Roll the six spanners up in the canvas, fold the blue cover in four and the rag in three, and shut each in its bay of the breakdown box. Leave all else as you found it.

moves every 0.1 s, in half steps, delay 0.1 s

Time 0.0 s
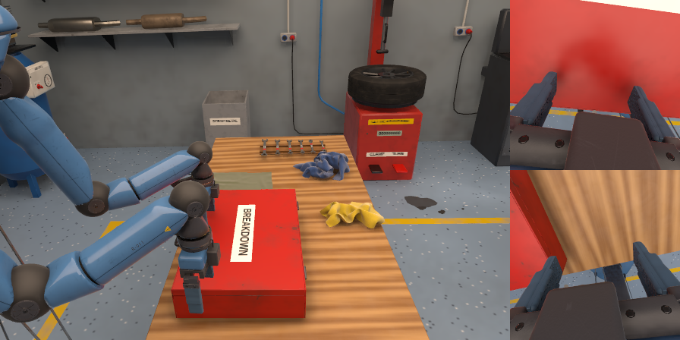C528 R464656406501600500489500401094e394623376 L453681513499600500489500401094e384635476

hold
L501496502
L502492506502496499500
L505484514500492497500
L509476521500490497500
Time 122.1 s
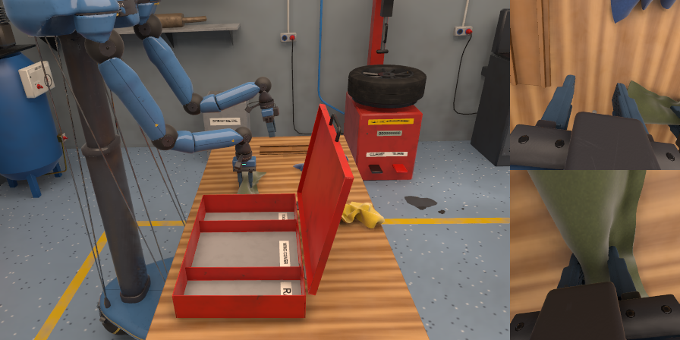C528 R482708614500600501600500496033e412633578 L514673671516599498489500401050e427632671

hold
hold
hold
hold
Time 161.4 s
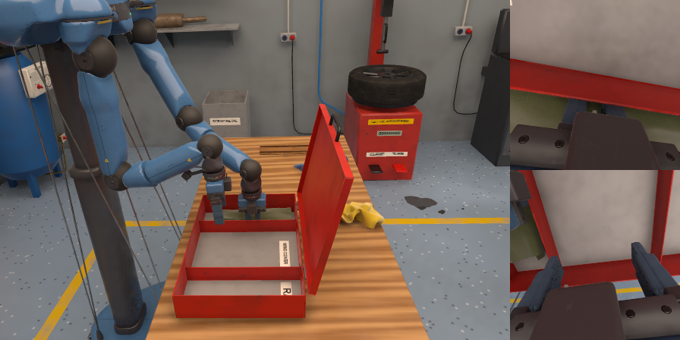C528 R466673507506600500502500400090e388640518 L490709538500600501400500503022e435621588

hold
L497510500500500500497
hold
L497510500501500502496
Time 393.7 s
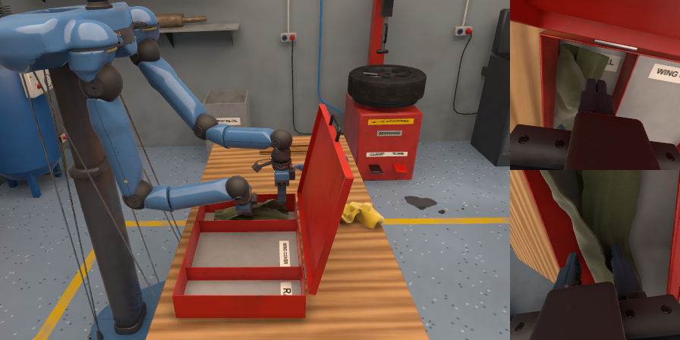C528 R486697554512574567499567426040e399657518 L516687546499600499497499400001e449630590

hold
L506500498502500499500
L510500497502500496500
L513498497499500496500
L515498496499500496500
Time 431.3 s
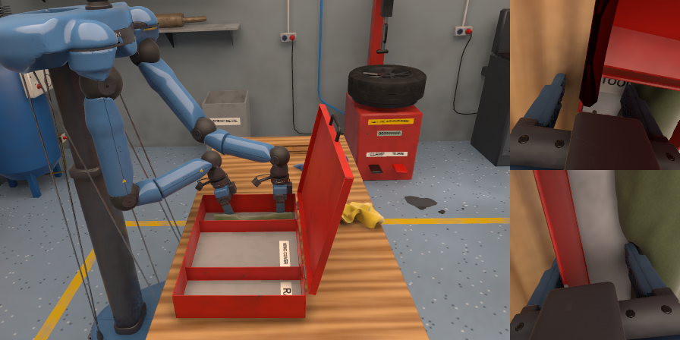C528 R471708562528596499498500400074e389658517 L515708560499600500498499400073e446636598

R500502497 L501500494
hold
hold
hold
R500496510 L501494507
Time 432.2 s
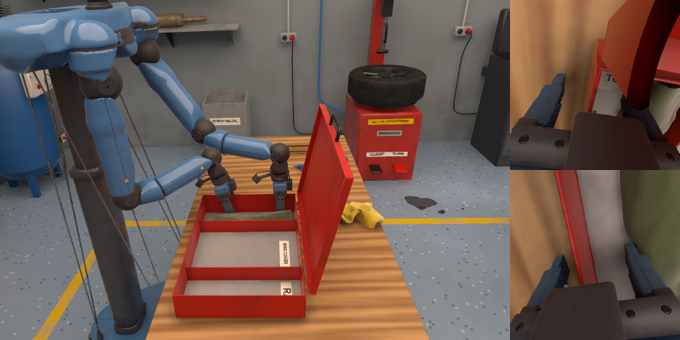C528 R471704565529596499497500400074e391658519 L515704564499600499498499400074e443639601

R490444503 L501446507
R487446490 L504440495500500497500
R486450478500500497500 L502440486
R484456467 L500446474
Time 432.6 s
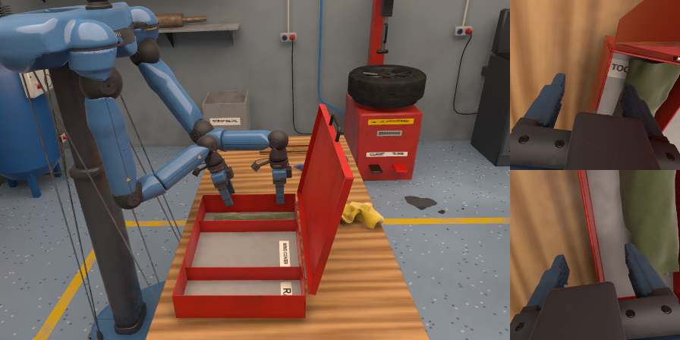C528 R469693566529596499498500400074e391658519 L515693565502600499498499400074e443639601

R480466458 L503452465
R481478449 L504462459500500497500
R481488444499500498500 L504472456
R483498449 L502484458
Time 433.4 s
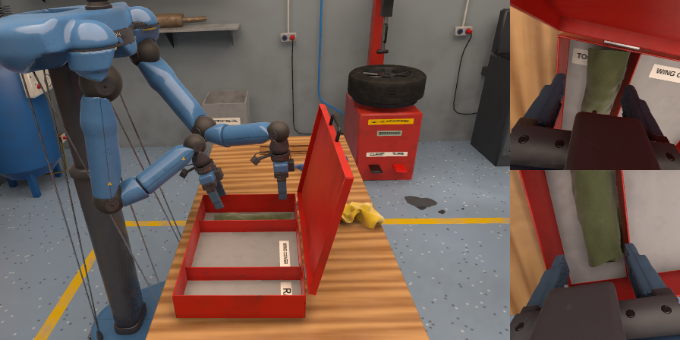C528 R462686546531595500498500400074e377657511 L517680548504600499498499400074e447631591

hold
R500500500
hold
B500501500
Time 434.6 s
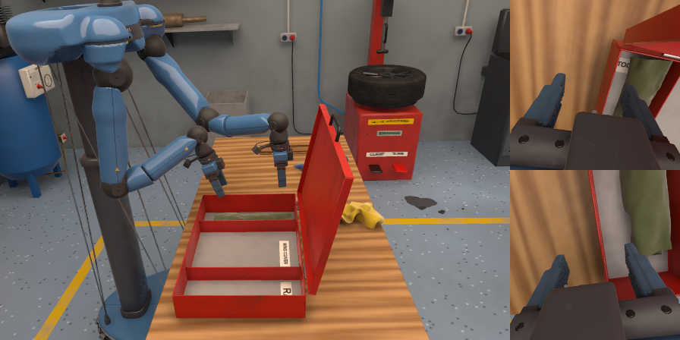C528 R462686572532595499498500400074e377656536 L518680574504600499498499400074e448631617

B500526500
B500512500
B502507500
B505516501
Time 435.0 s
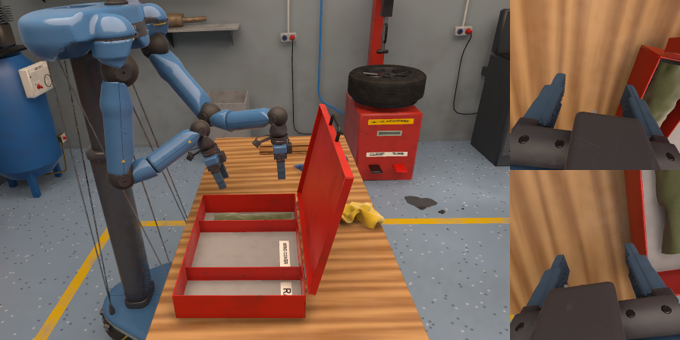C528 R463686584532595499498500400074e377656548 L518680586504600499498499400074e449631629

B509531500
B512543500
B515551501
B516555501
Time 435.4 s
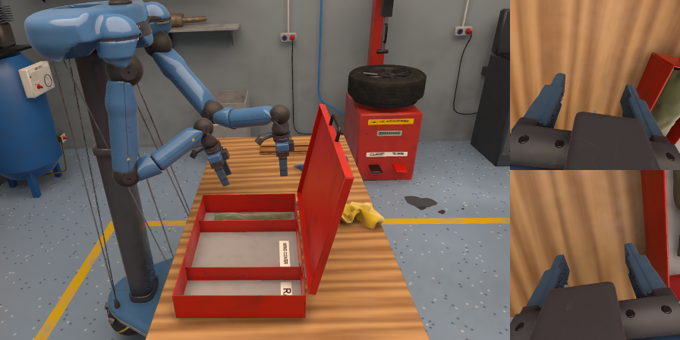C528 R466686593532595501498501400074e381656560 L522680595504600500498500400074e453631640

B516555500
B514549499
B512539500
B509528500
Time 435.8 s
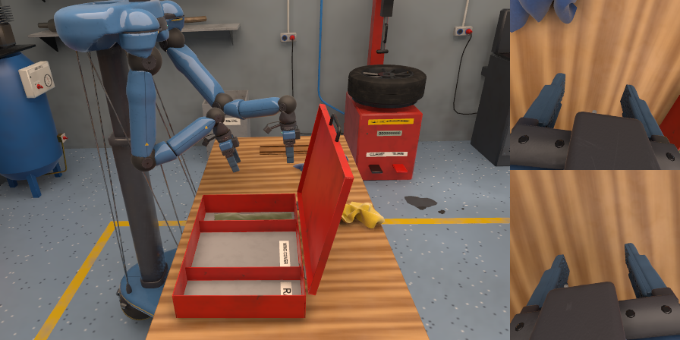C528 R475686620532595499498500400074e389656584 L530681622504600499498499400074e460631665

B505515500
hold
hold
hold
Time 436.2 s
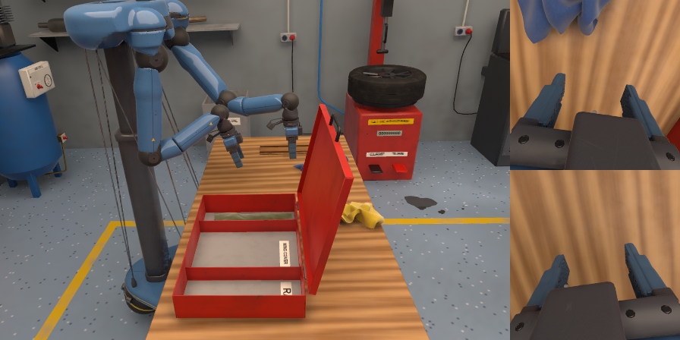C528 R477686628532595499498500400074e392656592 L533681630504600499498499400074e463631672

hold
hold
hold
R513492487498496501504 L504490515500500500505
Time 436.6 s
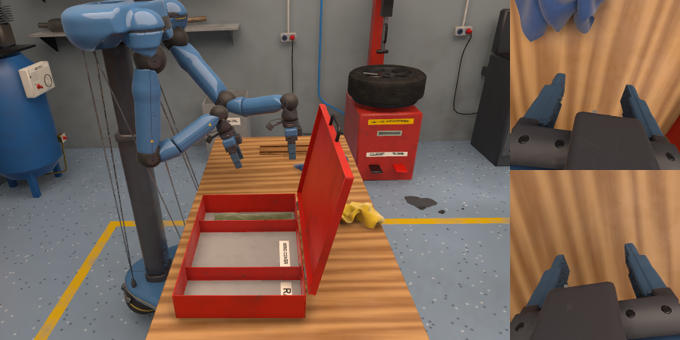C528 R477686626532595500498500400074e392656591 L532680629504600499498499400074e463631672

R525482470500490503503 L508476524500500500504
R536474465500486503500 L512468531
R546472464500482503504 L514466537
R561470465498480504500 L518466549
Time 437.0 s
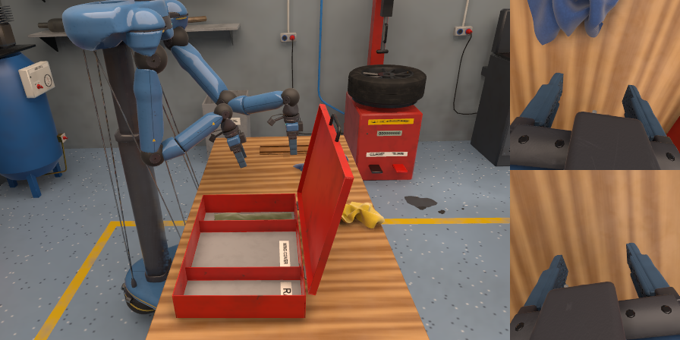C528 R482683622531595502505500400078e395657595 L534676634504600499498499400079e464632674

R575468467496478505504 L523466556500500500506
R586466476496478505500 L524466560
R590468486498478504504 L524464560502500499509
R591470490498478504500 L527466560
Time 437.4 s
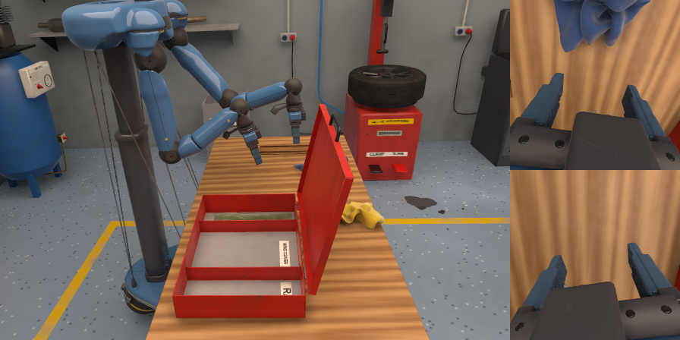C528 R498676615526596505522499402081e414657600 L539668646504600499498499400078e466631679

R588470492498478504500 L525470559501500502511
R586470496498478504500 L525478552
R585470502497478502504 L522486544
R585474508497478502500 L517488538
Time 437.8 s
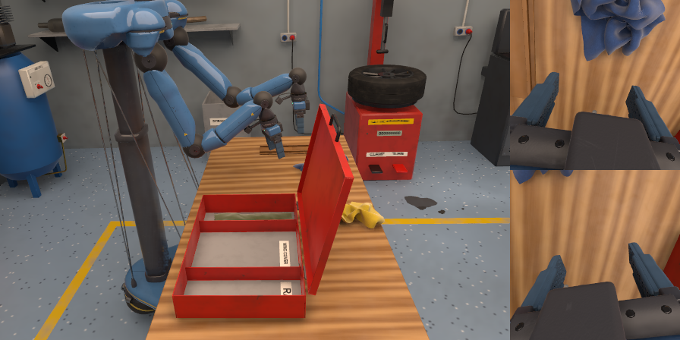C528 R518669613522597508538500408083e437652602 L544662658504600499498499400089e471629684

R580478511498478504500 L511490530
R571480513498480504500 L504496518
R560480512498484501503 L501498504502502499504
R547484509498488501500
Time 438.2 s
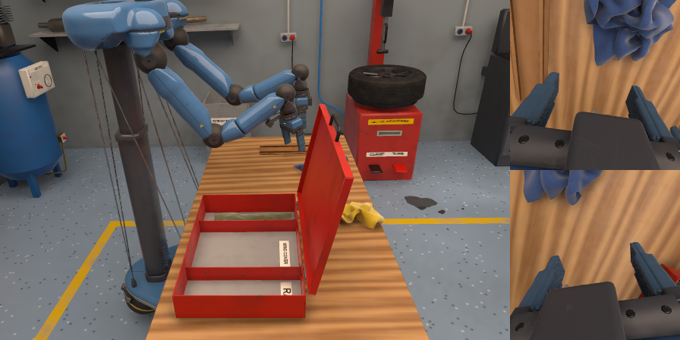C528 R538664616516598510555500416090e459641604 L547660665504600499498499400089e472629687

R536488505500490500500 L499498498500500500500
R520494502 L497500500
R506498501500500500500 L497500500500500500504
L498500501500500500497
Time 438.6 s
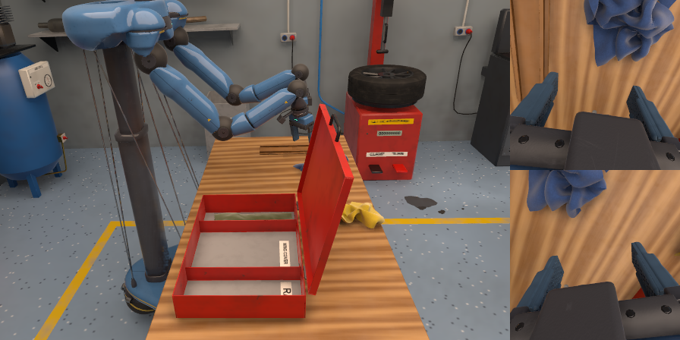C528 R545662617515598511560500420090e464637604 L547660665504600500498500400093e472629687

hold
hold
L499498498500500500507
hold
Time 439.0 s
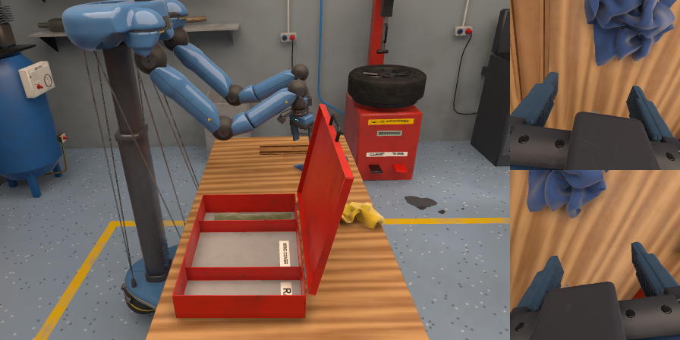C528 R545662617515598511559500420090e464637604 L547660665504600500498500400090e472629687

hold
L500500500
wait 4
L499498498
R499500498
L499500498
L499500498
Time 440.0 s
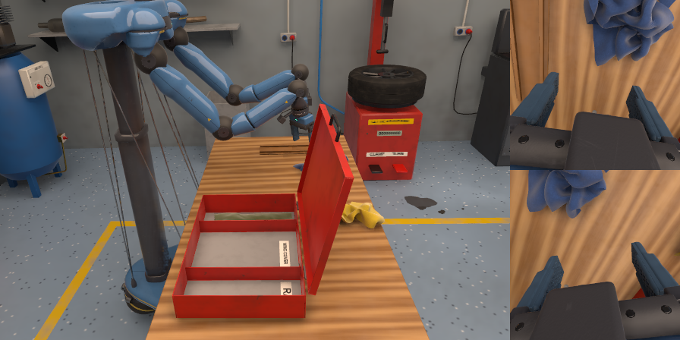C528 R545662617515598511559500420090e463637604 L547660665504600500498500400090e472629687

hold
hold
R500504500 L500504500
R499516498e500518500 L500516500e500518500
R497530500e500534500 L498530501e500534500
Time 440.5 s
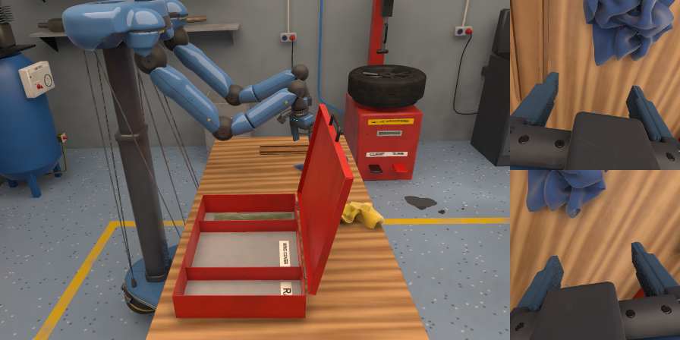C528 R545662617515598511559500420090e463637604 L547660664504600500498500400090e472629687

R500534500e500538500 L500534500e500538500
R501524502e503528500 L502526499e500528500
R500512500 L500512500
hold
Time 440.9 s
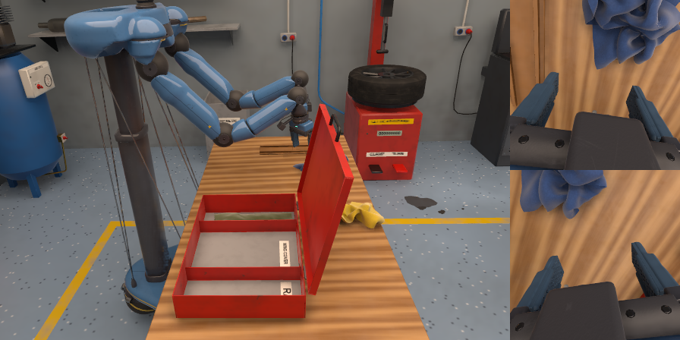C528 R545669617515598511559500420090e463644604 L547667664504600500498500400090e472636687

hold
hold
hold
R502506506498492501495 L496510505500500500494
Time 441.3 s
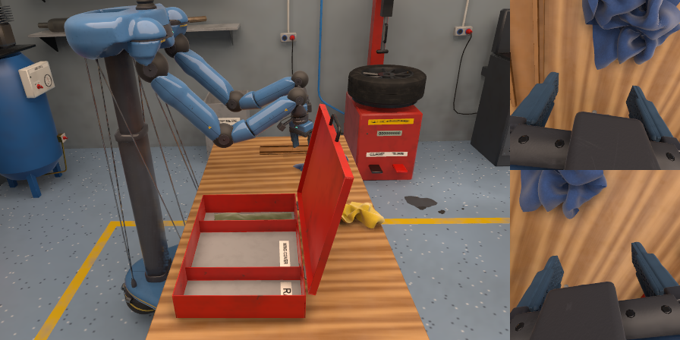C528 R544669617515598511559500420090e463644604 L547667664504600500498500400090e472636687

R505514514498484501488 L494520512500500500484
R506518518497478502500 L491526517500500503500
R505522519494474502479 L486530518500500503479
R506526521494472502500 L485538517
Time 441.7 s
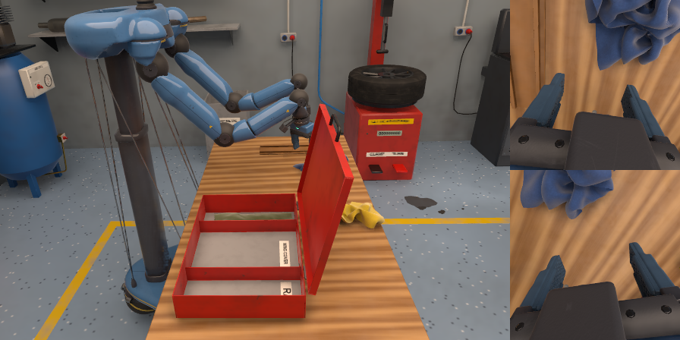C528 R545672619512599511568499427078e464644605 L546671667503600500497500400074e471638688

R508530524494468502490 L487544515501500502488
R510532523494466502500 L487546513500500503500
R509532521495468504491 L491546507500500503490
R508532519495468504500 L491546507
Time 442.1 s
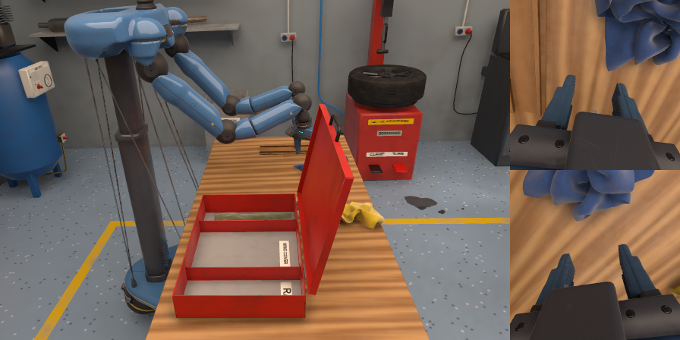C528 R547679624508599508584498445059e466642608 L543681670502600500498500400050e467642691

R508534519494466502491 L492542506500500503493
R505536516494466502500 L494534505
R505534516494468502492 L495526504
R505534514496470501500 L497520502500500500500
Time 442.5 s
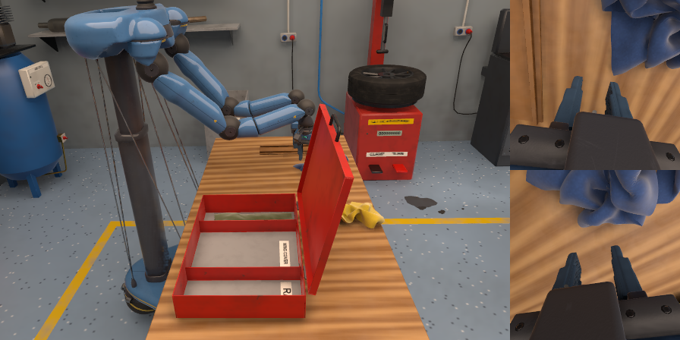C528 R549687628503600505595499469041e469639611 L541690671499600499498499400033e465644692

R506534511497472502495 L498512501
R503530508497476502500 L500506500
R502522506496480501500 L499502498500500500503
R500514503497486500500
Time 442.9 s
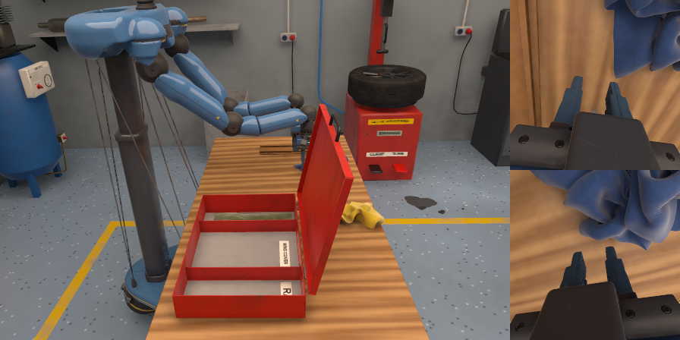C528 R550695631500600502600500492028e472635613 L541694672499600500498500400033e464645692

R500506503498492501500 L500498500
R498504501498496501500
R501500502500498500503 L500498500500500500495
hold
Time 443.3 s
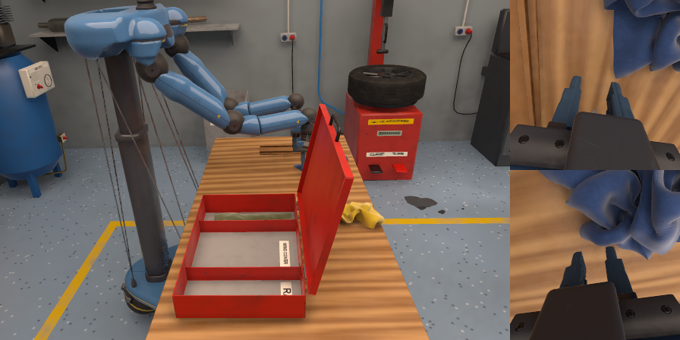C528 R550697632500600501600501498028e472635614 L541693672499600500498500400036e464645692

hold
R499498498500500500495 L500500500500500500504
hold
hold
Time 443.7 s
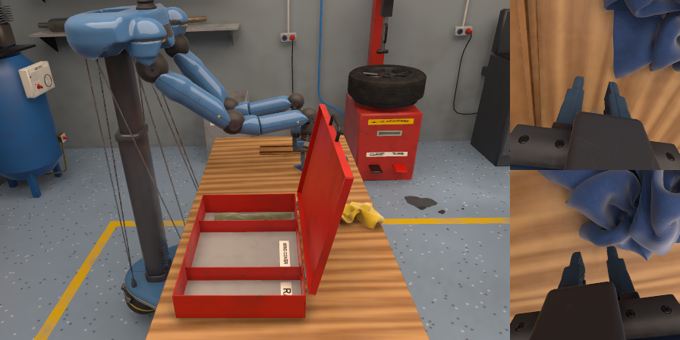C528 R550697632499600501600501498031e472635614 L541693672499600500498500400030e464645692

R498500501500500500505
hold
hold
hold
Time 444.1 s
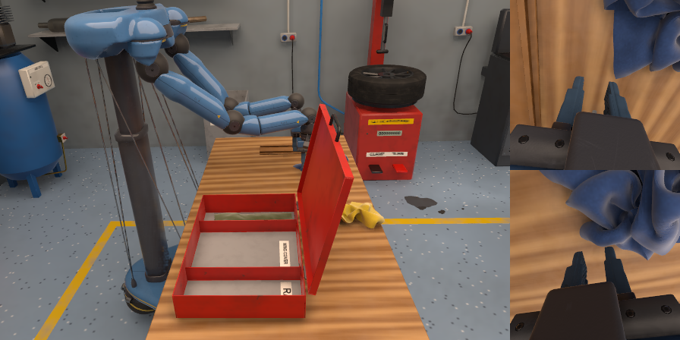C528 R550697632499600501600501498026e472635614 L541693672499600500498500400030e464645692

R496516505500500500504
R491532512500500500506
R490540513
R491540512
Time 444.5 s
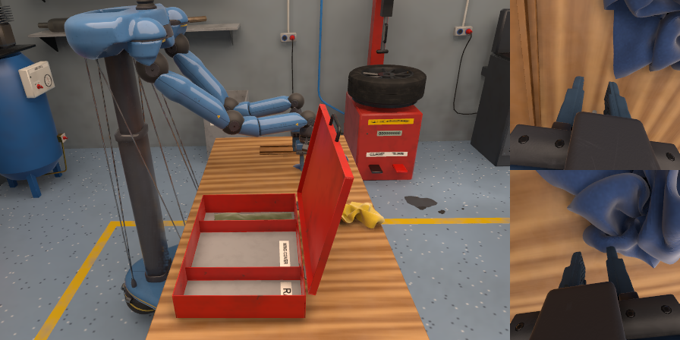C528 R549701633499600501600501498032e472635614 L541693672499600500498500400030e464645692

R496536508
R499530506
R500520503
R498512501
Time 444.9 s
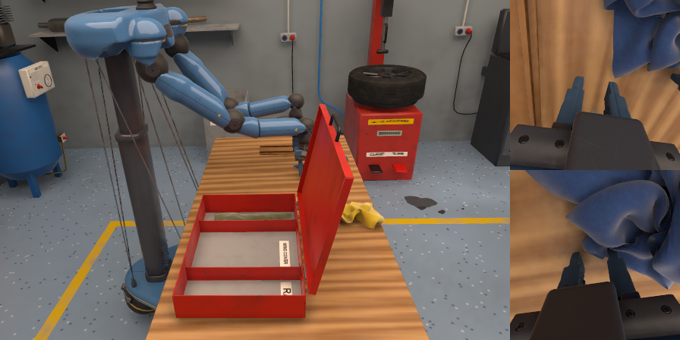C528 R548709635499600501600501498032e472634616 L541693672499600500497500400030e464645692

hold
R497506500
R497506500500500500500
hold
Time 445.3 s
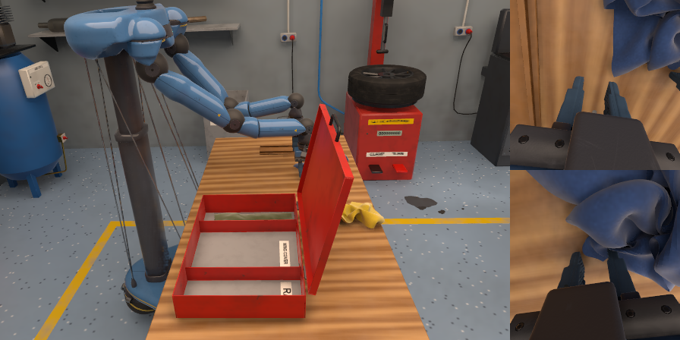C528 R548710635500600501600500498032e472634616 L541693672499600500497500400030e464645692

hold
hold
R497506500498500501493
hold
hold
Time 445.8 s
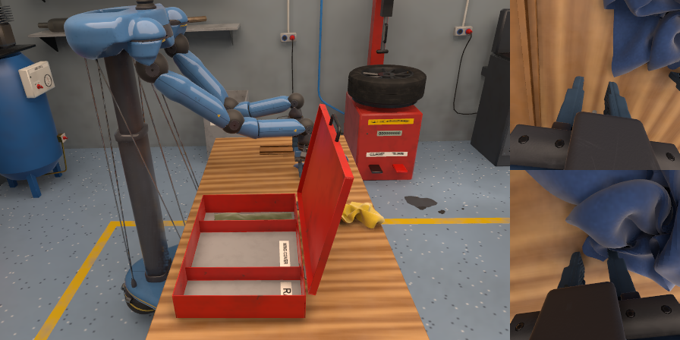C528 R548710635501600501600499498032e472634616 L540693672499600500498500400030e464645692

R497506500501500502500
R497506500
hold
R497506500500500503494
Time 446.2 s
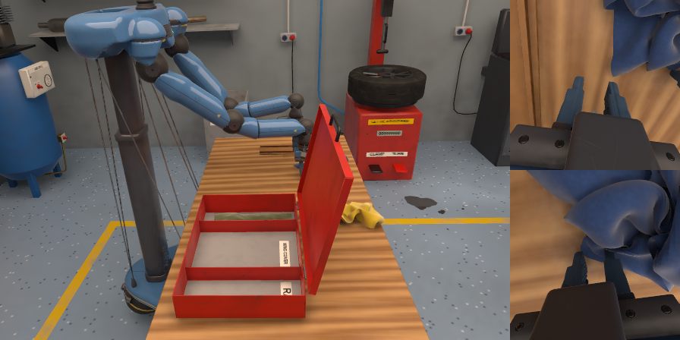C528 R548710635501600502600499498025e472635616 L541693672499600500498500400030e464645692

hold
hold
R497506500498500501494
hold
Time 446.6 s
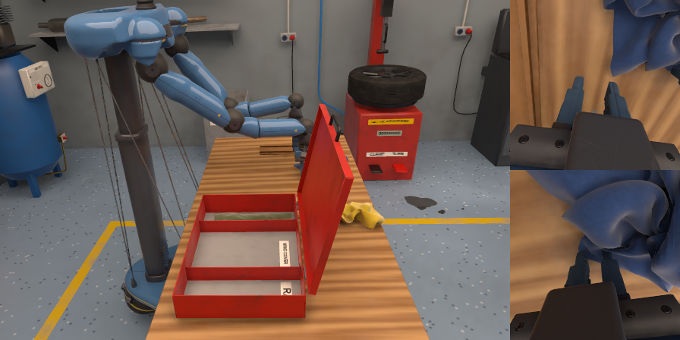C528 R549710635501600501600499498013e472634616 L541693672499600500498500400030e464645692

R496506498500500503497
R496506498500500503495
hold
R497506500
